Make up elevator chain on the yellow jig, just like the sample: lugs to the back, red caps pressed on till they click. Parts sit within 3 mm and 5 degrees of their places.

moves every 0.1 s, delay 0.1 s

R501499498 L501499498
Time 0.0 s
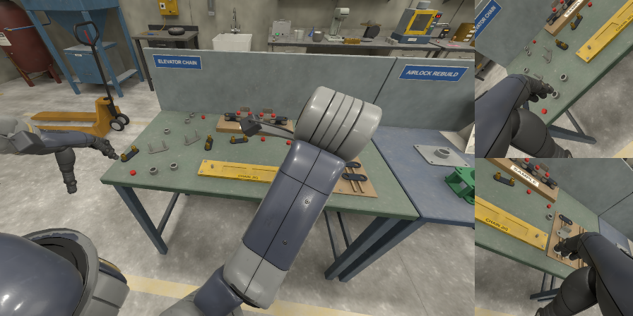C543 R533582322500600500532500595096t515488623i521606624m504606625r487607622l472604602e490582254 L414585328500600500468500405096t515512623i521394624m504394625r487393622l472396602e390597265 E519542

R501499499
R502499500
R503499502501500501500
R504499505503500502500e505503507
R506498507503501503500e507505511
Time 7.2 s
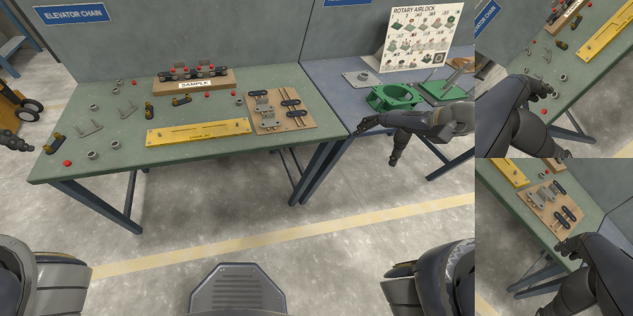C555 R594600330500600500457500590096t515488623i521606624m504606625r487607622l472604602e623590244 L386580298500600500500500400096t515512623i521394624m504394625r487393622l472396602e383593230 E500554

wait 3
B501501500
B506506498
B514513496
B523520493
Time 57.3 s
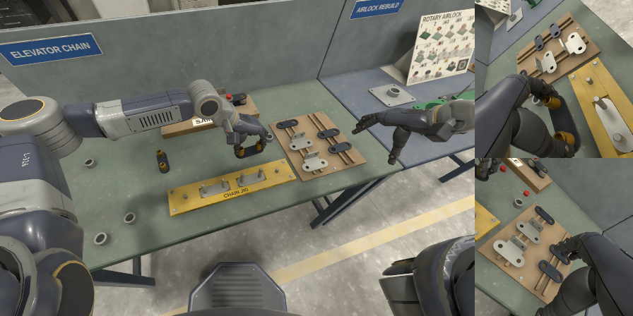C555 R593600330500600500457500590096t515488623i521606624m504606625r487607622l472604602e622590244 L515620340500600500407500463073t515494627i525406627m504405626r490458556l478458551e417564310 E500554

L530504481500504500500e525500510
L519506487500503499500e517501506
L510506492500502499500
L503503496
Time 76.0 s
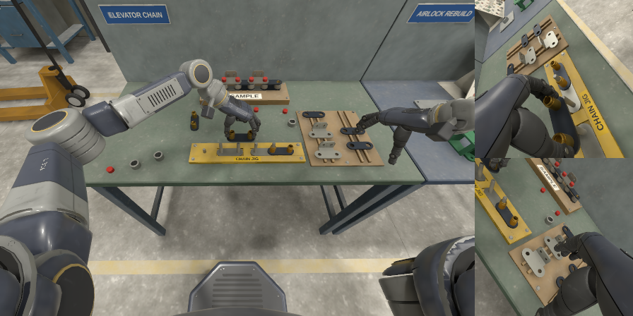C555 R593599330500600500457500590096t515488623i521606624m504606625r487607622l472604602e622589244 L505619358500600500400500495074t514496626i525408627m505407626r490457556l478458551e418571309 E500554

L510509498501503500500
L502505499
L499501499
L499499498500500499500
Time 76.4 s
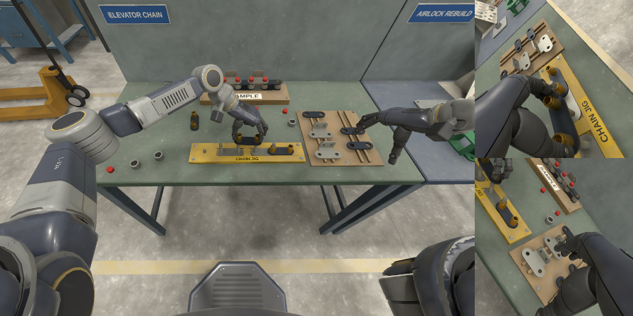C555 R593599330500600500457500590096t515488623i521606624m504606625r487607622l472604602e622589244 L510623357500600500400500499074t514496626i525408627m505407626r490457556l478458551e424573311 E500554

hold
L499498499
Li493520500
L498499498500499499500
L498499497500498499500
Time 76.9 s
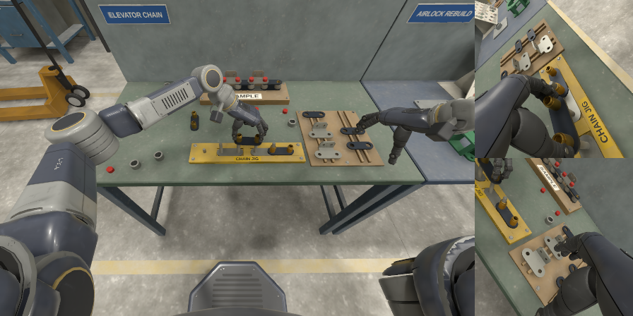C555 R593599330500600500457500590096t515488623i521606624m504606625r487607622l472604602e622589244 L510623357501600500400501499074t514496626i525408627m505406626r490457556l478458551e424573311 E500554

hold
L498499498500499499500
L498499497500499499500
L498499497500498499500
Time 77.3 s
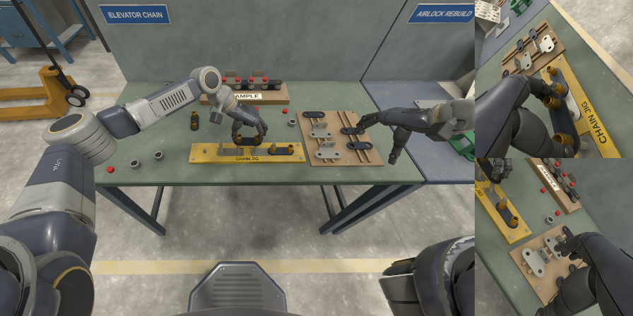C555 R593599330500600500457500590096t515488623i521606624m504606625r487607622l472604602e622589244 L509623357502600500400502497074t514496626i524408627m505406626r490457556l478458551e422574311 E500554

L498499498
L498501499
L499503499
L499504499
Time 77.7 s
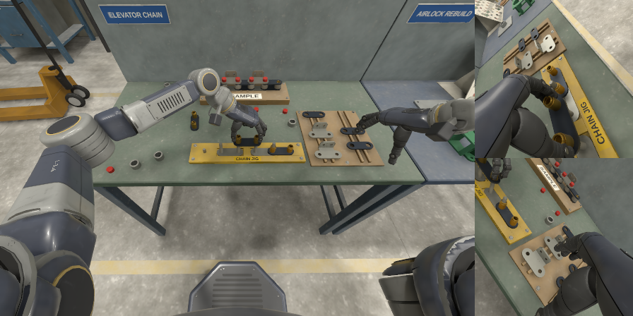C555 R593599330500600500457500590096t515488623i521606624m504606625r487607622l472604602e622589244 L509624356503600500400503495074t514496626i524408627m505407626r490457556l478458551e421575310 E500554

L499504499
L499505499
L499505498
L499504498
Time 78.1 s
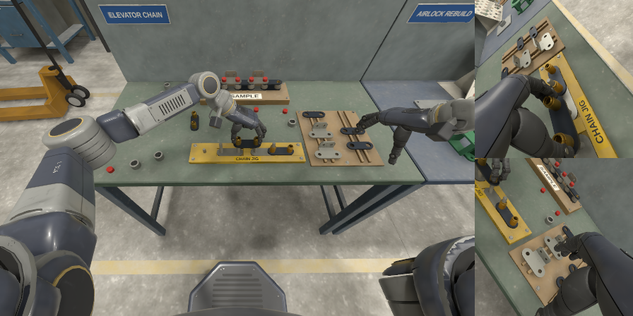C555 R593599330500600500457500590096t515488623i521606624m504606625r487607622l472604602e622589244 L509626356503600500400503495074t514496626i524408627m505407626r490457556l478458551e421576310 E500554

L499504499
L499504499
L499504499
L499504499
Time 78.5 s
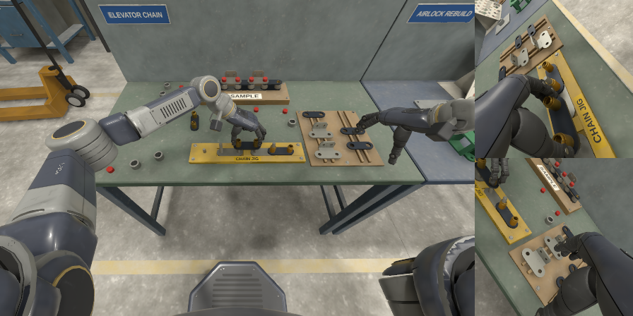C555 R593599330500600500457500590096t515488623i521606624m504606625r487607622l472604602e622589244 L509628356503600500400503495074t514496626i524408627m505407626r490457556l478458551e422578309 E500554

L499505499
L499505498
L499504498e501499501
L499504499
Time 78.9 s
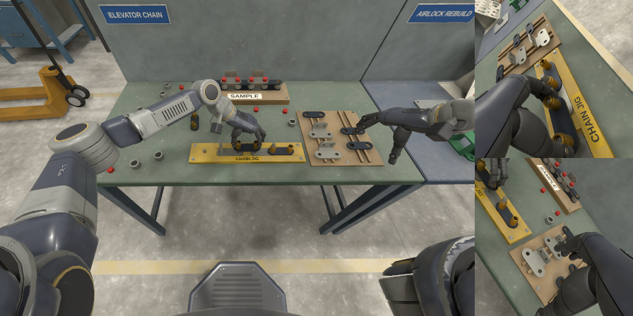C555 R593599330500600500457500590096t515488623i521606624m504606625r487607622l472604602e622589244 L509631356503600500400503495074t514496626i524408627m505407626r490457556l478458551e422579309 E500554

L499504499
L499504499
L499504499
L499504499t503462495i493521499m505521497
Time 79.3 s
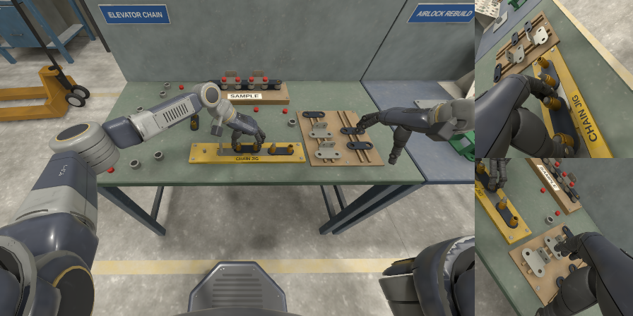C555 R593599330500600500457500590096t515488623i521606624m504606625r487607622l472604602e622589244 L509633356503600500400503495074t514496626i524408627m505407626r490457556l478458551e422579309 E500554

L499504498
L499505498
L498505499
hold
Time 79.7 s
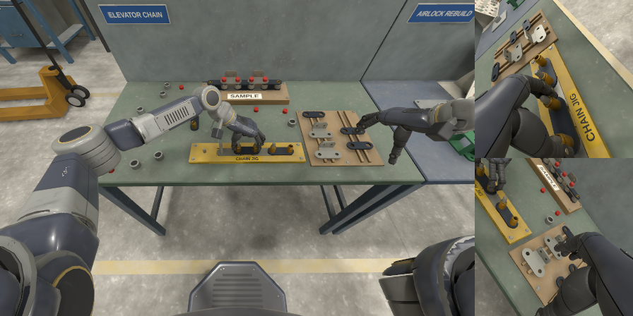C555 R593599330500600500457500590096t515488623i521606624m504606625r487607622l472604602e622589244 L509636356503600500400503495074t514497626i524408626m506407626r490457556l478458551e422581309 E500554

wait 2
L499499499t501481500i497510501m501511500
Lt500501500i500501500m500501500
Lt500501500i500498500m500498500
Lt500503500i499497500m501497500
Lt500503500i499497500m501496500
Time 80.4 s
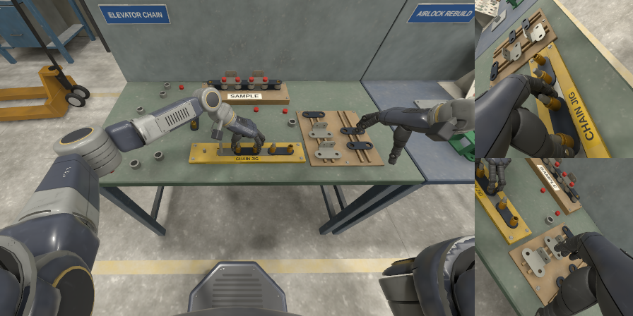C555 R593599330500600500457500590096t515488623i521606624m504606625r487607622l472604602e622589244 L509637356503600500400503495080t514499625i525405626m505404626r490457556l478458551e422581309 E500554

Lt500507500i499498501m501492500r500501502l500501501
Lt501507499i499495500m501492500r500502505l501502505
Lt501507499i500493499m501495500r500501504l500501504
Lm500499499r500502506l501502504
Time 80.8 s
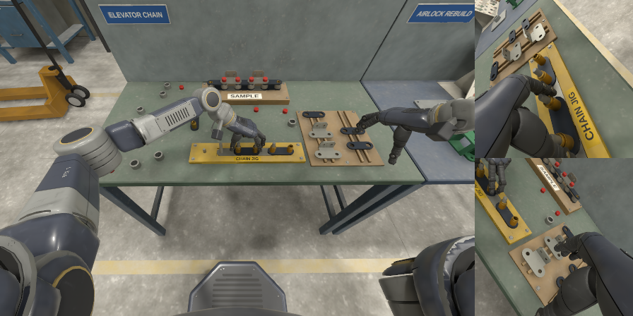C555 R593599330500600500457500590096t515488623i521606624m504606625r487607622l472604602e622589244 L509637356503600500400503495093t514506625i524400626m506396626r490458559l478460553e422581309 E500554

Lt501503499i500496498r500501505l500501504
Li500499500l501501504
Lr500500502
Lr500500502
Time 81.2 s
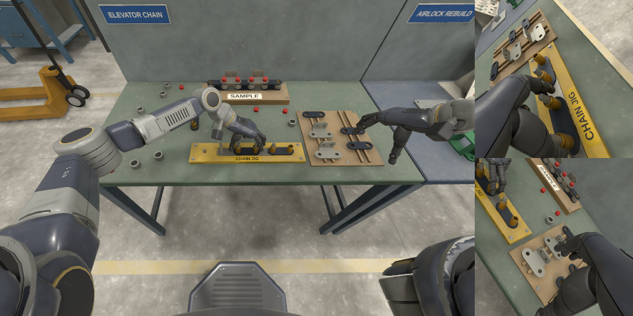C555 R593599330500600500457500590096t515488623i521606624m504606625r487607622l472604602e622589244 L509637356503600500400503495096t515510624i524396625m506396625r490459565l479461559e422581309 E500554

Ll500500501
L499496498
L499489499
L498482500500499500500
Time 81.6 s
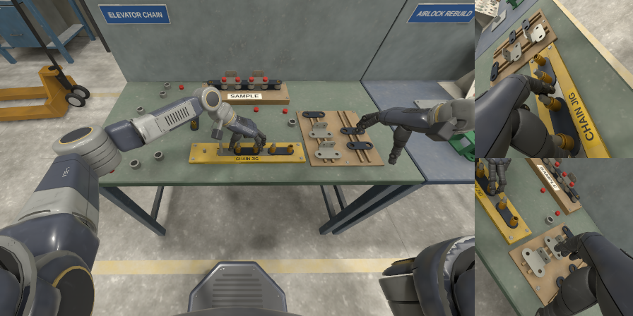C555 R593599330500600500457500590096t515488623i521606624m504606625r487607622l472604602e622589244 L509635356503600500400503495096t515510624i524397625m506396625r490459566l479461559e422581309 E500554

L496476501500497500500
L492476504500494500500e493486501
L488481508500491500500e490486499
L484486510500488500500
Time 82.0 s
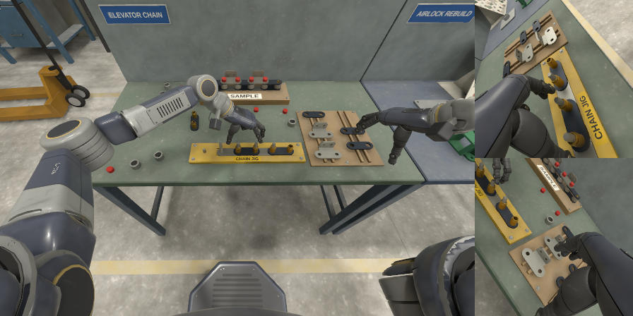C555 R593599330500600500457500590096t515488623i521606624m504606625r487607622l472604602e622589244 L507626358503600500401503488096t515510624i524397625m506396625r490459566l479461559e420577309 E500554

L480490513500484500500
L479493516500482500500
L479495516500482500500
L478497516500482500500e489491496
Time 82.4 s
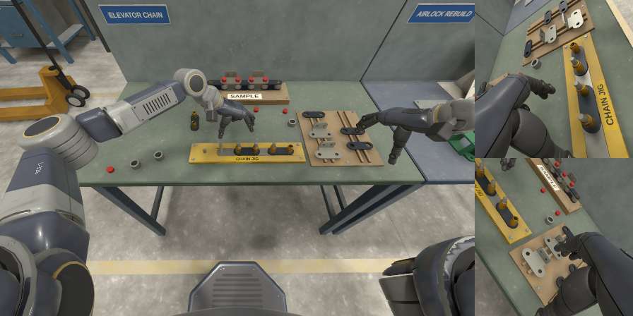C555 R593599330500600500457500590096t515488623i521606624m504606625r487607622l472604602e622589244 L499622365502600500406502465096t515510624i524397625m506396625r490459566l479461559e414573307 E500554

L478498516500482500500
L478499516500482501500
L478499515500482501500
L478500515500482500500
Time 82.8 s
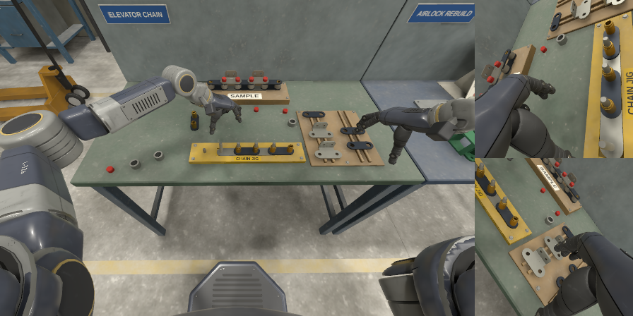C555 R593599330500600500457500590096t515488623i521606624m504606625r487607622l472604602e622589244 L489622372501600500420501441096t515510624i524397625m506396625r490459566l479461559e410569305 E500554

L478500516500482500500e495490498
L478499516501482500500
L479498516501482500500
L479499516500482501500
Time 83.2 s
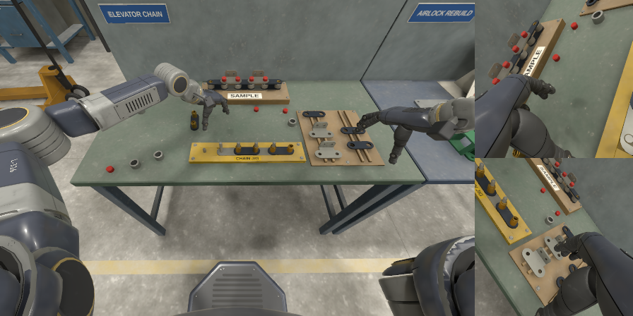C555 R593599330500600500457500590096t515488623i521606624m504606625r487607622l472604602e623589244 L480621379502600501439502421096t515510624i524397625m506396625r490459566l479461559e407565304 E500554

L478500516500482501500
L479500515500482500500
L478499516500482500500
L478499516500482501500e506493504
